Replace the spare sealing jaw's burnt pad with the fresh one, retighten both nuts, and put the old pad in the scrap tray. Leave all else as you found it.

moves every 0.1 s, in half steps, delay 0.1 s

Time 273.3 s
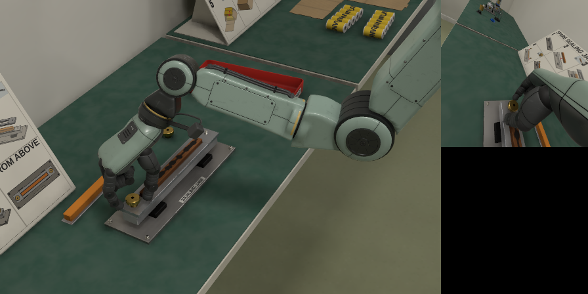C538 R452705477500600500409500459023t520527648i520585650m508552585r487549575e559662472

R502498500500504500500m500500503r500500503
R502498500500512500500t500500501m500500503r500500502
R500500500500522500500
R500500500500530500500
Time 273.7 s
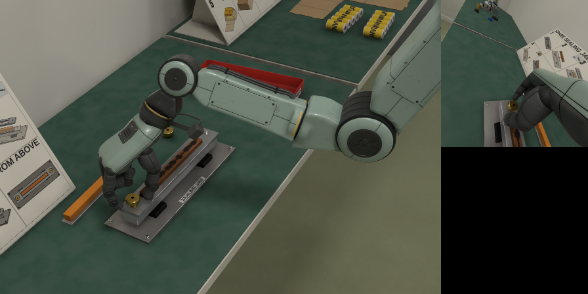C538 R452705477500600500406500465024t519526649i520586650m508552589r487549579e561663471

R500500500500540500500
R500500500500550500500
R500500500502554500500
R500500500502556500500
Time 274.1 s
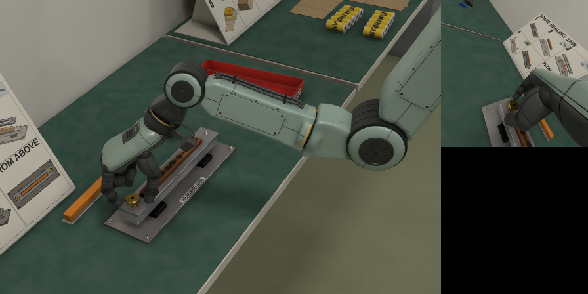C538 R452704477500600499400500498023t519527649i520586650m508552589r487549580e565666467

R500500500500558500500
R500498500500558500500
R500500500502556500500
R500500498502556500500
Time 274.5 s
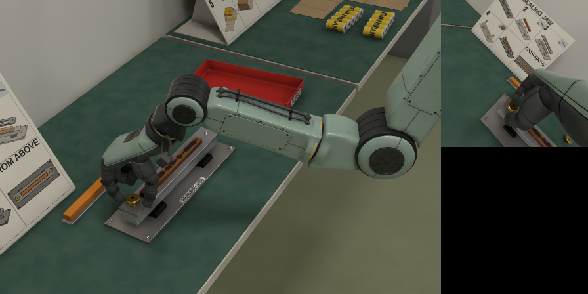C538 R452704477500600499409500541023t519527649i520586650m508552589r487549580e565666462

R500500498502558498500
R498500498502558498500
R498500500500558498500
R500500500500558498500
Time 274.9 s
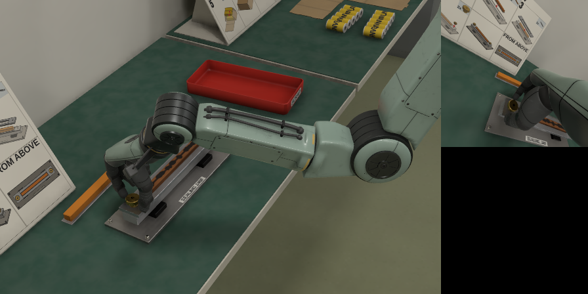C538 R452705477500600500435500576023t519527649i520586650m508552589r487549580e559663458

R502500500502556498500
R500500500502556498500
R500500500500554498500
R500500500500546498500
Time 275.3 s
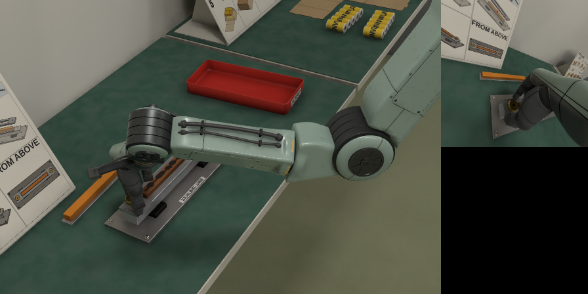C538 R452705477499600500473500596023t519527649i520586650m508552589r487549580e549657455

R500500500500536498500
R500498500500526500500
R502500500500516500500
R502500500500508498500
